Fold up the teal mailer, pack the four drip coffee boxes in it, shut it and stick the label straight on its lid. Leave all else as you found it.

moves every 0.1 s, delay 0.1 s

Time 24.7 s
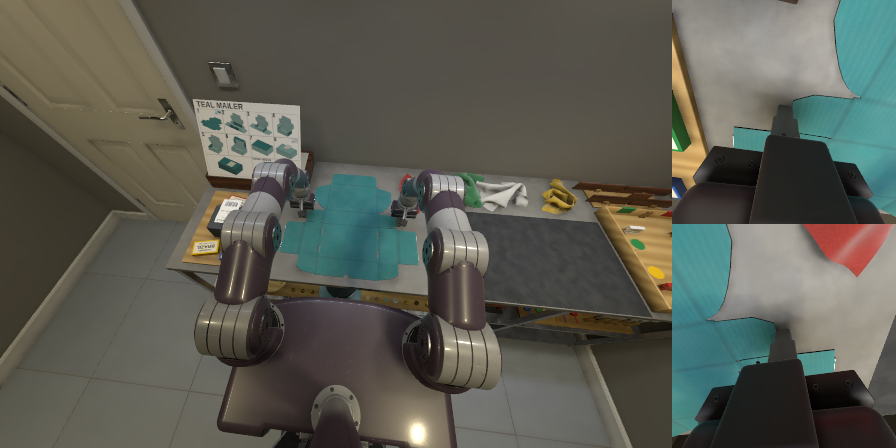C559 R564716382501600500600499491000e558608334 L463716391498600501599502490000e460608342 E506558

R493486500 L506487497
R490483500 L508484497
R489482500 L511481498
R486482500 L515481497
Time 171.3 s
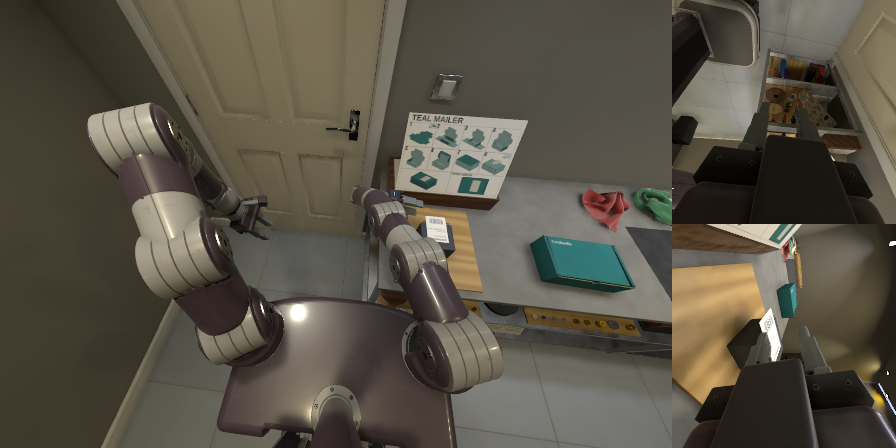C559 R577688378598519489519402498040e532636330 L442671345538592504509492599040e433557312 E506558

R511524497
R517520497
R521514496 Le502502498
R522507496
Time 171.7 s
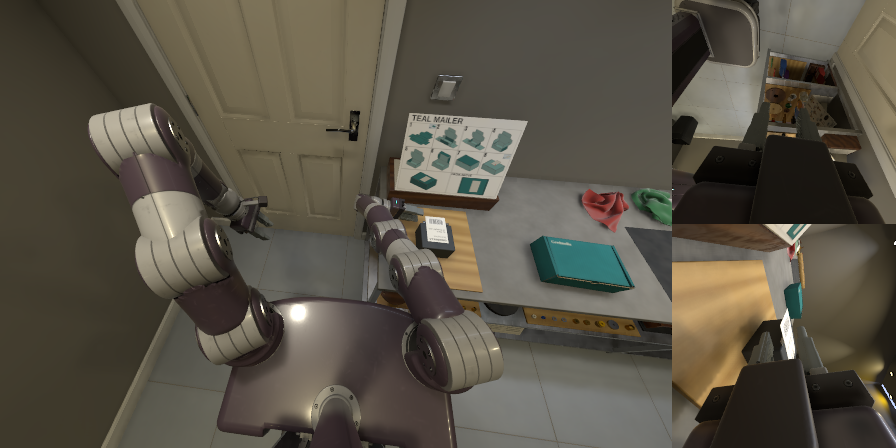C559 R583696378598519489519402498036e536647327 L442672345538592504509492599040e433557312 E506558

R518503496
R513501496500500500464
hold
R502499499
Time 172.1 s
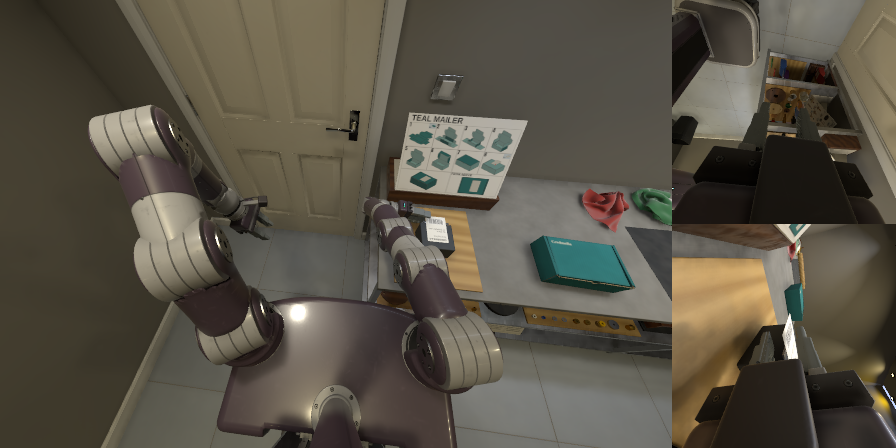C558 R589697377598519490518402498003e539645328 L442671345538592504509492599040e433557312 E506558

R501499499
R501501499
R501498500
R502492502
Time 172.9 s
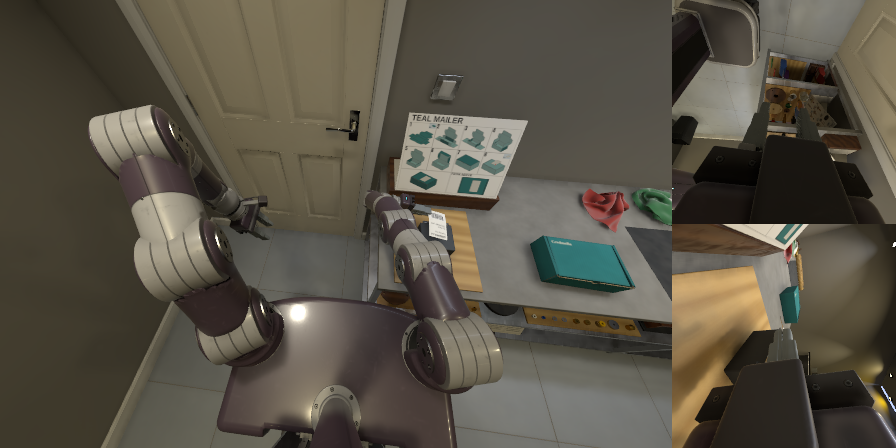C559 R589687380598519490518402498000e539635331 L442671345538592504509492599040e433557312 E506558

R506477509501494500500
R510487510501488499500
R511492511501485499500
R509492512501483499500
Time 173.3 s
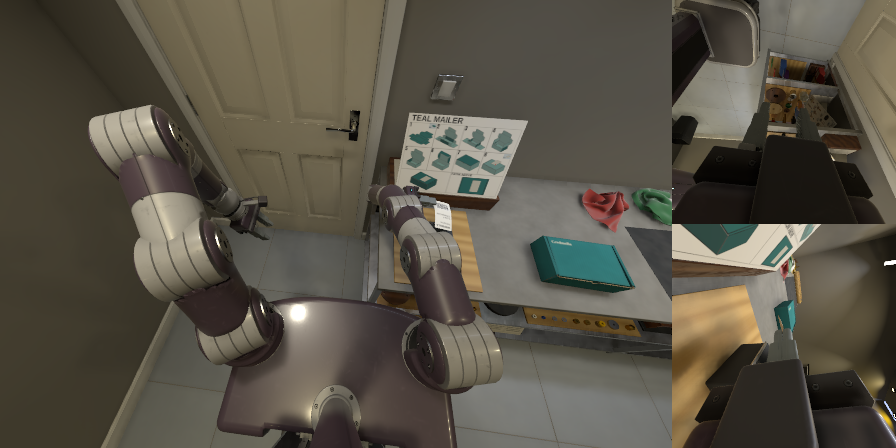C559 R593680386598517509517401500000e540623332 L442671345538592504509492599040e433557312 E506558

R507492513501482500500
R505492513501481500500
R502491515501479499500
R499490516501477499500
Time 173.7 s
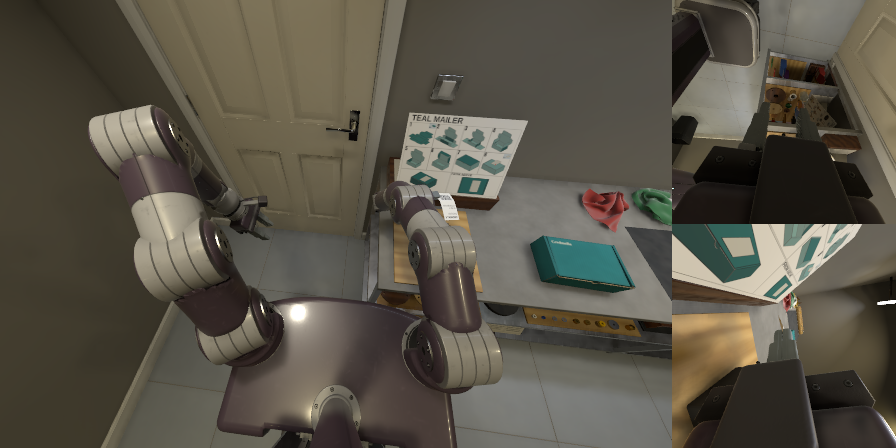C558 R594677392593516534516401503000e543612330 L442671345538592504509492599040e433557312 E506558

R495490516502476499500
R490490516502473499500
R484490515502471500500
R478490514503470500500
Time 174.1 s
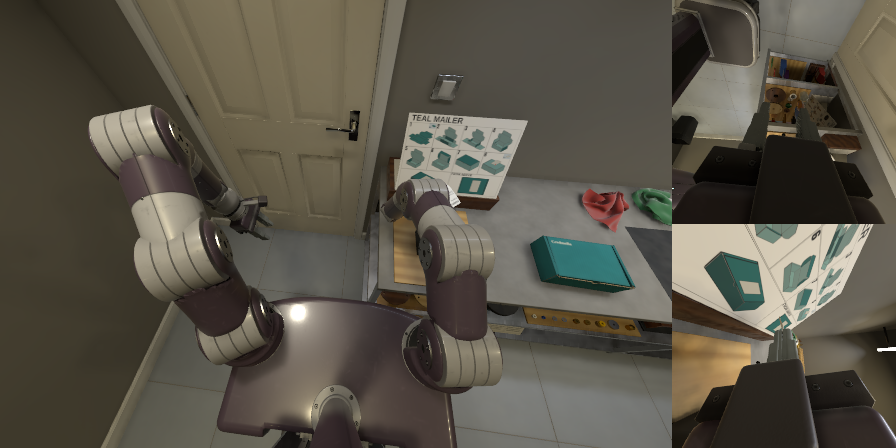C558 R590673399572514568513401507000e548604327 L442671345538592504509492599040e433557312 E506558

R472491511503468500500
R467491508503466500500
R462492501503465500500
R458493494503464501500
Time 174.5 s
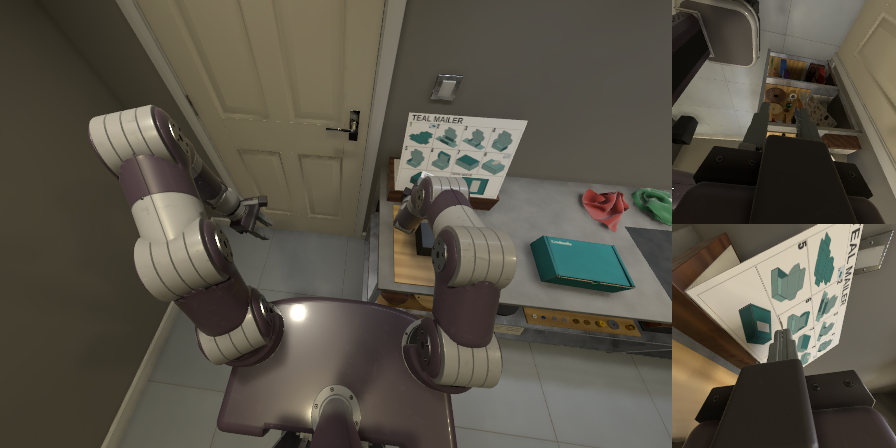C558 R575669403531511595509401508000e555598323 L442671345538592504509492599040e433557312 E506558

R457496487503464502500
R457500482503464502500
R457502476503465501500
R458502470503465502500
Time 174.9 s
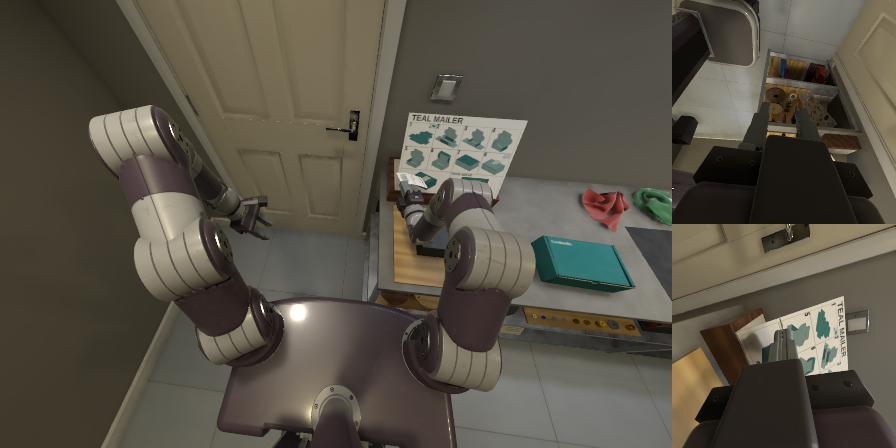C558 R555669395479508597507401510000e564598320 L442671345538592504509492599040e433557312 E506558

R462503464502466503500
R466505460502467502500
R472506459502469502500
R478505458502471502500
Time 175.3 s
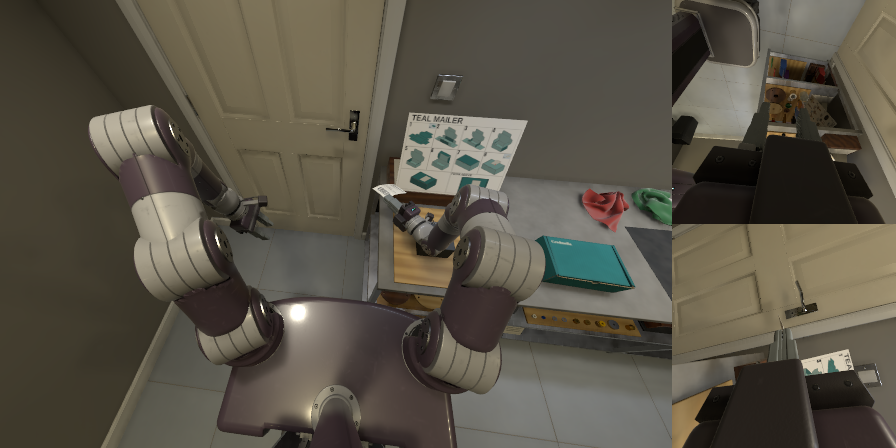C558 R539672376432505573505401511000e572602318 L442671345538592504509492599040e433557312 E506558

R484505457501473502500
R489505458501475502500
R493505461501477502500
R497505464501479502500
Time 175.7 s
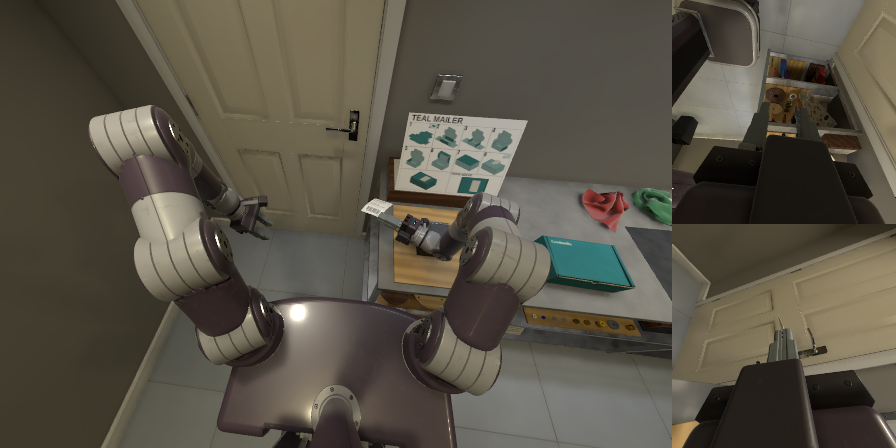C558 R535675358411502545504401513000e579606316 L442671345538592504509492599040e433557312 E506558

R500505465501480502500
R501505465500482502500
R503504467500483501500
R505503471501485501500
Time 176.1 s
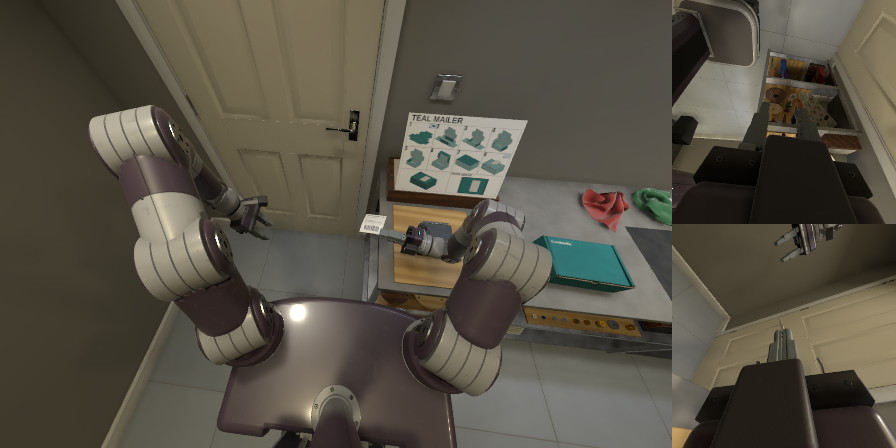C558 R536677343402501521502401514000e583610315 L442671345538592504509492599040e433557312 E506558

R504502483501491501500
R502500494
R500499499500499500500
hold
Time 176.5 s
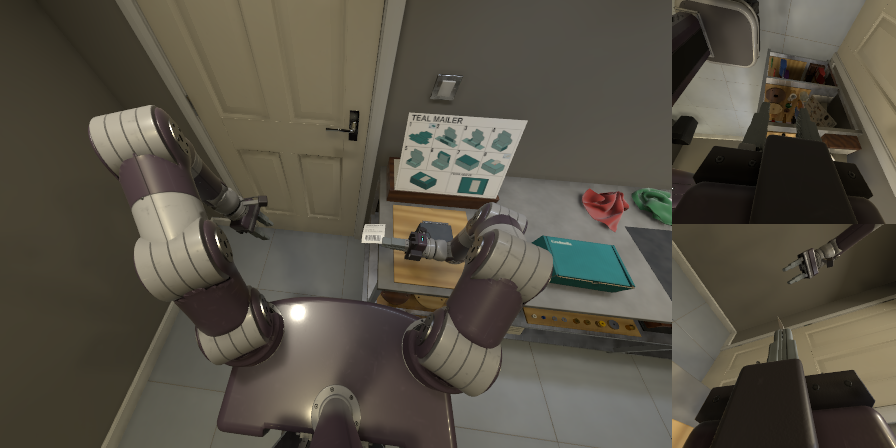C558 R536678340401500515502401514000e585612314 L442671345538592504509492599040e433557312 E506558

R500499500
hold
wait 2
L499499499
hold
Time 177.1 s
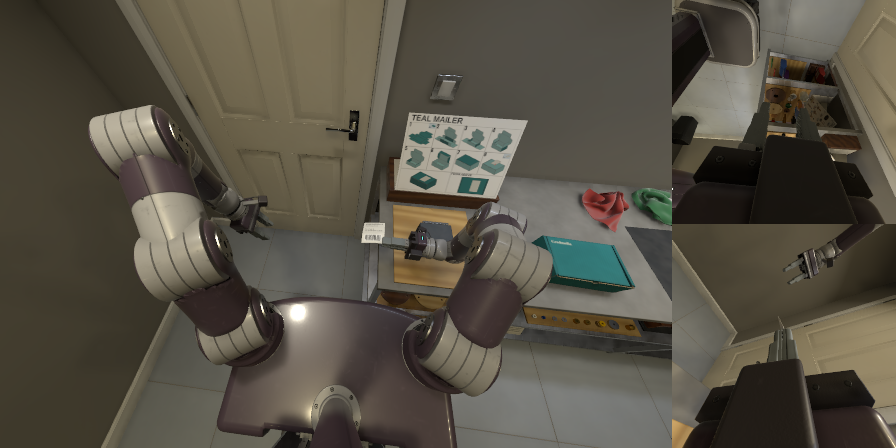C558 R536678340401500515502401514000e585612315 L442671345538592504509492599040e433557312 E506558

hold
hold
B500499500
B500495500
B500489500
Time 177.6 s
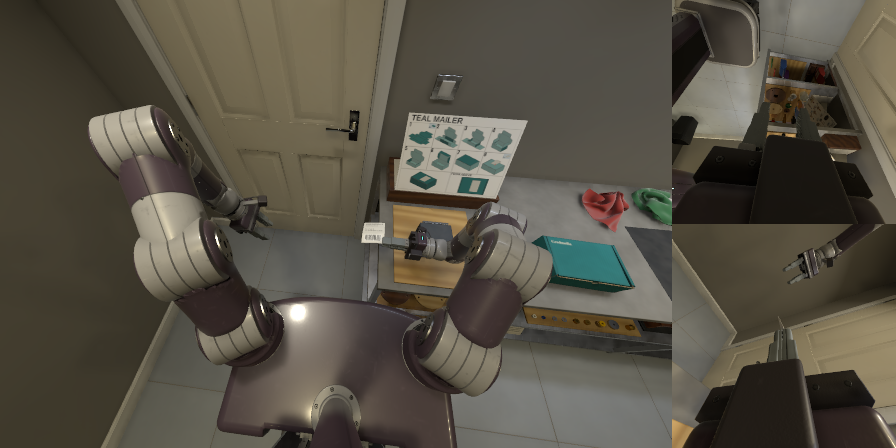C558 R537678340401500515502401514000e586612315 L442671345538592504509492599040e434557312 E506558

B500482500
B500476500
B501471500
B501466500
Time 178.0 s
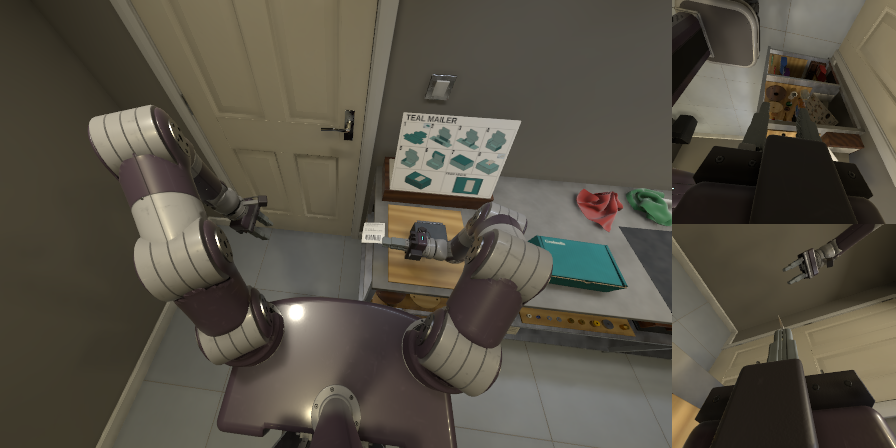C558 R537678340401500515502401514000e587612315 L442671345538592504509492599040e435557312 E506558

L500500499 B500460500
B500455500
B501451500
B501447500
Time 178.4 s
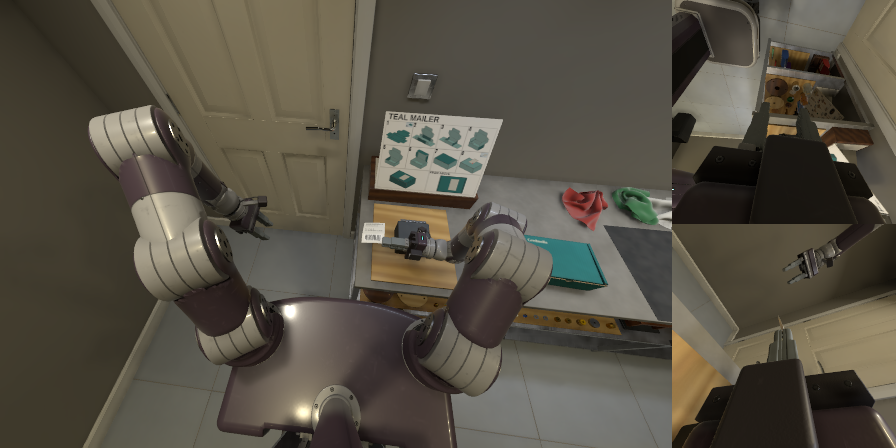C558 R537678340401500515502401514000e588612314 L442671345539592504509492599040e436557312 E506558

B501443500
B501439500
B501436500
B501434500
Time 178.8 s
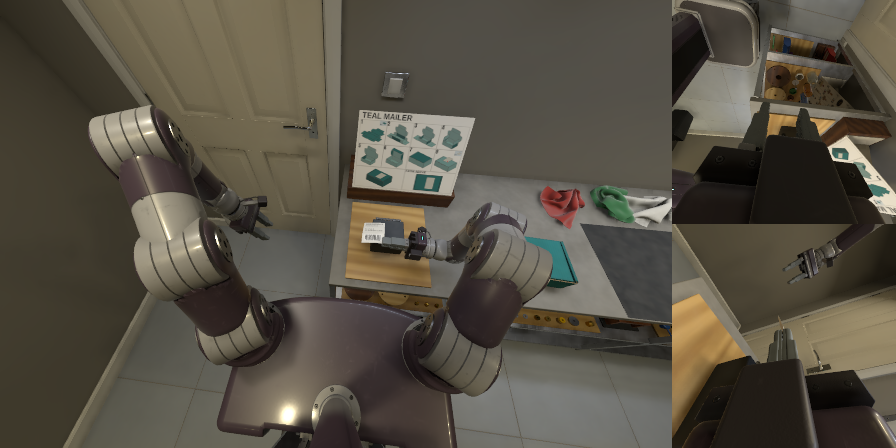C558 R537678340401500515502401514000e585612314 L441671345538592504509492599040e433557312 E506558

B501431500
B501430500
B501429500
B501428500
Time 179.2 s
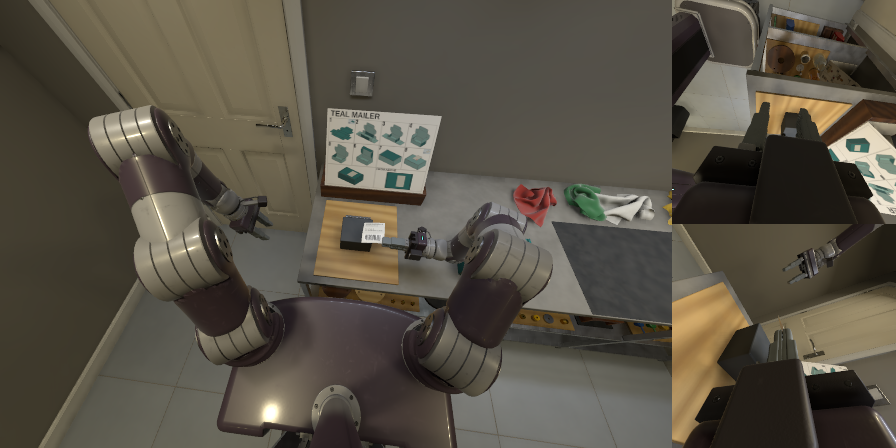C558 R536678340401500515502401514000e589612314 L441671345538592504509492599040e437557312 E506558

B500428500
B500427500
B501428500
B501430500
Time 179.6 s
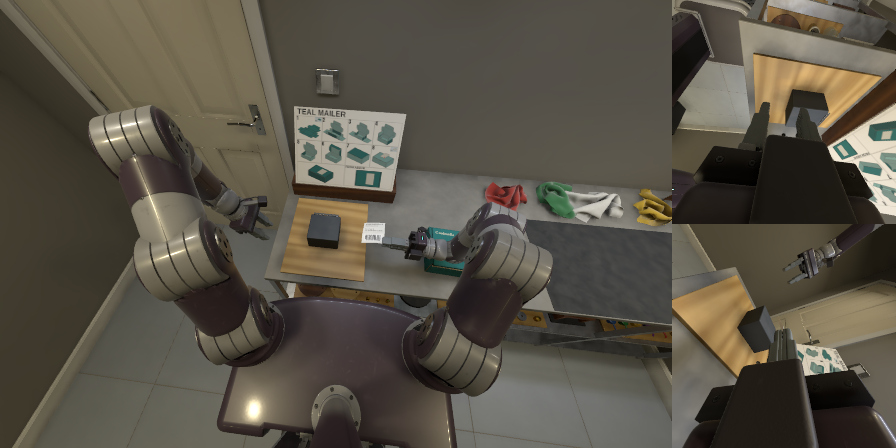C558 R536678340401500515502401514000e584612315 L441671345538592504509492599040e433557312 E506558

B501431500
B501434500
B501437500
B501440499
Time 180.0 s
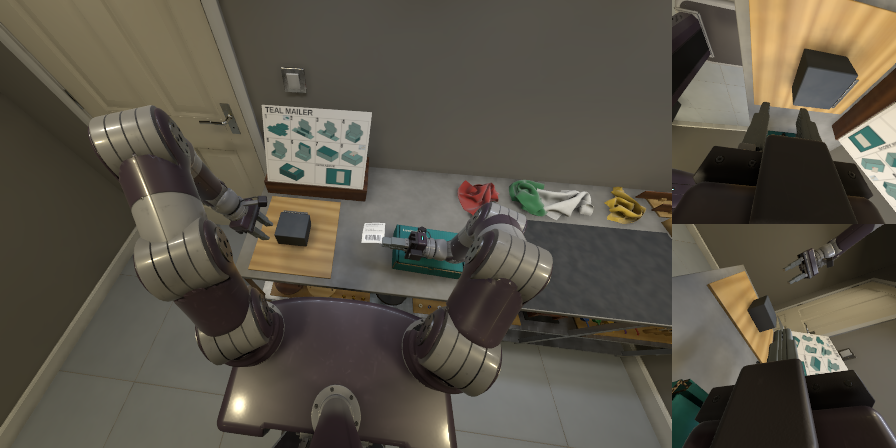C558 R536678340401500515502401514000e587612314 L441671345538592504509492599040e436557312 E506558

B501442500
B501447500
B500451500
B500456500
